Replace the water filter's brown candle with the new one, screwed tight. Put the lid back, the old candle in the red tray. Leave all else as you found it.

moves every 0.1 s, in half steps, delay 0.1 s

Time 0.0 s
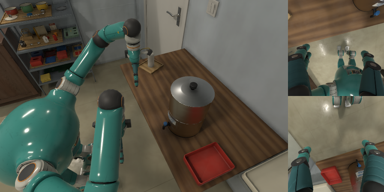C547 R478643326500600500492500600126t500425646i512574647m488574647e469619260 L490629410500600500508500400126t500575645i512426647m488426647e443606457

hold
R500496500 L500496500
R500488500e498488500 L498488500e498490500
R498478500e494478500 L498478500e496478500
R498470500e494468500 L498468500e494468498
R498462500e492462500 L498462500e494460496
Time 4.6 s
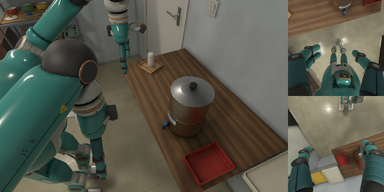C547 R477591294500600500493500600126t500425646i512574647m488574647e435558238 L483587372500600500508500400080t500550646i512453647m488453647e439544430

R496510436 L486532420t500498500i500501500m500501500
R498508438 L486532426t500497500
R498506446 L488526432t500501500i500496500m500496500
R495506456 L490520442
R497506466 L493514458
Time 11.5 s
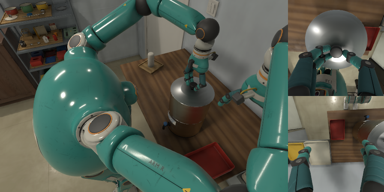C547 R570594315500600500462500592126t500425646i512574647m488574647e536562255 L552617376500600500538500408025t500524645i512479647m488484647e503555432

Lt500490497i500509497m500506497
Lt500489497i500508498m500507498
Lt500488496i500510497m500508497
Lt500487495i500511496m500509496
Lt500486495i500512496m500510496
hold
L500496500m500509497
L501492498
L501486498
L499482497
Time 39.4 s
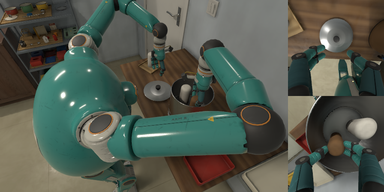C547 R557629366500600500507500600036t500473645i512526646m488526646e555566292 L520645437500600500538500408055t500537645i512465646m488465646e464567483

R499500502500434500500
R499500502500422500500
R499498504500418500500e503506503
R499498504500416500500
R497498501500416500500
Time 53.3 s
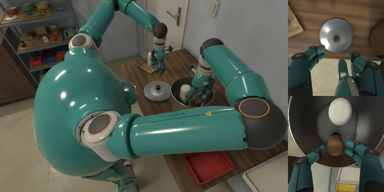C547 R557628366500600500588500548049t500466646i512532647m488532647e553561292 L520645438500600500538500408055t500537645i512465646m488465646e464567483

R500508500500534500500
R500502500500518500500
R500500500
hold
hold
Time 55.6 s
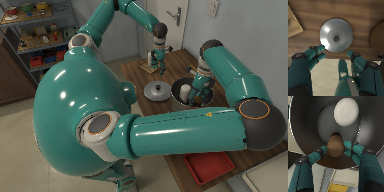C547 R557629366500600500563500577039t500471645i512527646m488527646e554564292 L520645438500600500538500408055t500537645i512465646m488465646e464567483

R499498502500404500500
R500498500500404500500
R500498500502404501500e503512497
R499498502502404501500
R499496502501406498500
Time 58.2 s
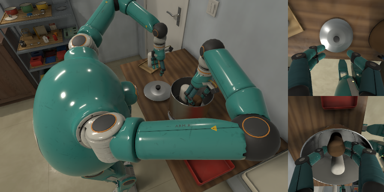C547 R557629366500600500410500456039t500471645i512527646m488527646e557574292 L520645438500600500538500408055t500537645i512465646m488465646e464567483

R500494500499482502500
R498496499500494500500
R499496497
hold
hold
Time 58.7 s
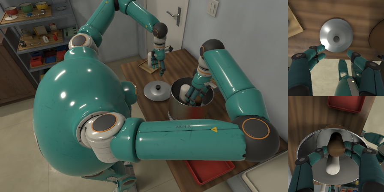C547 R557629366500600500418500443039t500471645i512527646m488527646e557575291 L520645438500600500538500408055t500537645i512465646m488465646e464567483

R500496500
R498498499
R498498499
R500500500
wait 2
Rt500518495i500486496m500486496
Rt500501500i500499500m500499500
Rt500499500i500501500m500501500
Rt500497500i500502500m500502500
Ri500502500m500502500
hold
R500498500500508500500t500498500i500502500m500502500e497490501
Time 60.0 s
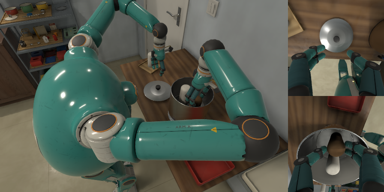C547 R557629366500600500418500443045t500468645i512530647m488530647e557575291 L520646438500600500538500408055t500537645i512465646m488465646e464567483

R497496501500520500500t500499500
R498494499500534500500i500502500m500502500
R500494500500550500500i500502500
R502494501500566500500t500499500
R500496500500580500500
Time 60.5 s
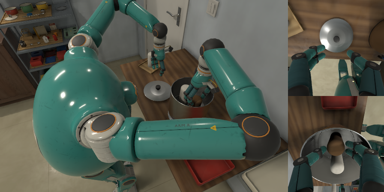C547 R557628366500600500404500472048t500467645i512532647m488532647e556573292 L520646438500600500538500408055t500537645i512465646m488465646e464567483

R500498500500590500500e496482501
R500498500500592500500
R500498500500592500500
R500498500500592500500
R500500500500592500500e496484501
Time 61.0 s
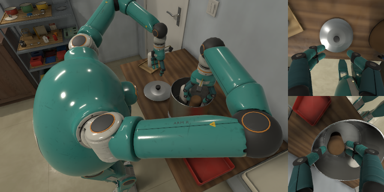C547 R557628366500600500411500546049t500466645i512533647m488532647e556570292 L520646438500600500538500408055t500537645i512465646m488465646e464567483

R500500500500592500500
R500498500500594500500
R500498500500594500500e494484500
R500500500500592500500
R498500499500592500500
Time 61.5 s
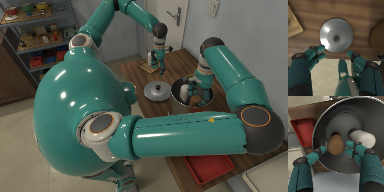C547 R557627367500600500488500599050t500466645i512533647m488532647e554565292 L520645438500600500538500408055t500537645i512465646m488465646e464567483

R498504499500592500500
R500500500500592500500e494482500
R500502500502592501500
R502502501500594500500
R502502501500586500500
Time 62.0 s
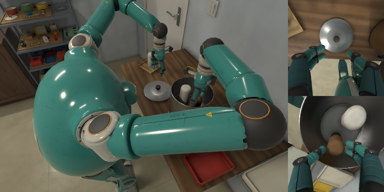C547 R557628366500600500569500573050t500466645i512533647m488532647e553562292 L520646438500600500538500408055t500537645i512465646m488465646e464567483

R500504500500572500500e495488502
R501504498500558500500
R500504500500542500500
R500504500500526500500
R500502500
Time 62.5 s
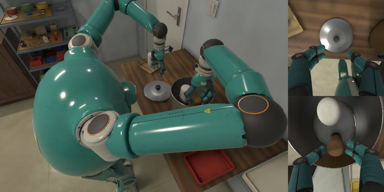C547 R557629366500600500597500524050t500466645i512533647m488532647e552560293 L520646438500600500538500408055t500537645i512465646m488465646e464567483

hold
R500500500500500500500
hold
Rt500505500i500495500m500495500
hold
Ri500495500m500495500
Rt500499500i500495500m500495500
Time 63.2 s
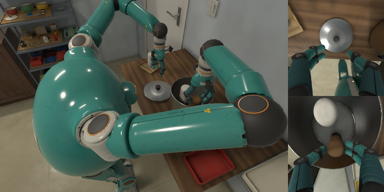C547 R557629366500600500598500522044t500468645i512529647m488529647e552560292 L520645438500600500538500408055t500537645i512465646m488465646e464567483

Rt500501500i500499500m500499500
Rt500514497i500491498m500490498
Rt500527491i500482494m500481494
Rt500536485i500474491m500474490
Rt500534485m500474490
Rt500534485i500474490m500473490
Ri500474491
Rt500533486
hold
R502500501501494498500
R502498501501480498500
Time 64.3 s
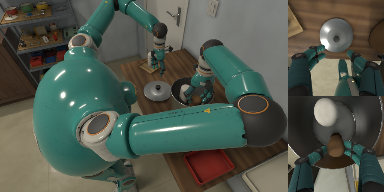C547 R557629366500600500597500522039t500471645i512527646m488527646e552561293 L520645438500600500538500408055t500537645i512465646m488465646e464567483

R502498501500464500500
R502498501500448500500e502504501
R501498503501430498500
R499496502501414498500
R500496500500406500500e503510497
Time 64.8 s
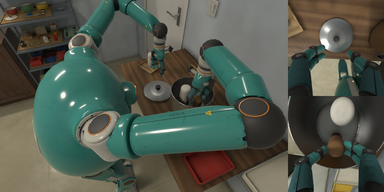C547 R557629366500600500570500572039t500471645i512527646m488527647e553563292 L520645438500600500538500408055t500537645i512465646m488465646e464567483

R500498500500404500500
R500498500500404500500
R500498500502404501500
R499498502502404501500e503508497
R499498502500404500500
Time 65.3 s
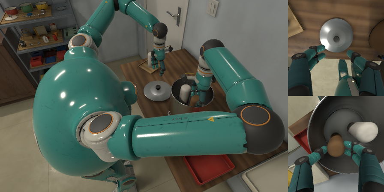C547 R557629366500600500495500600039t500471645i512527646m488527647e555567292 L520645438500600500538500408055t500537645i512465646m488465646e464567483

R499496502501410498500
R499496502502424501500
R499496502502440501500
R499496502500456500500e500500500
R499496502500472500500
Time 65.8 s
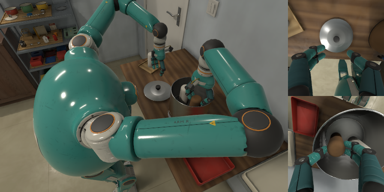C547 R557629366500600500431500572039t500471645i512527646m488527647e556569292 L520645437500600500538500408055t500537645i512465646m488465646e464567483

hold
hold
hold
R500496500500486500500
R500496500500472500500
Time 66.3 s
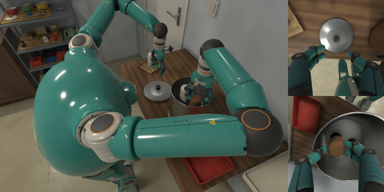C547 R557629366500600500424500565039t500471645i512527646m488527647e556569292 L520645438500600500538500408055t500537645i512465646m488465646e464567483

R500496500502458501500
R500498500502444501500
R500498500500430500500e500504500
R500496500500418500500
R498496499499412502500
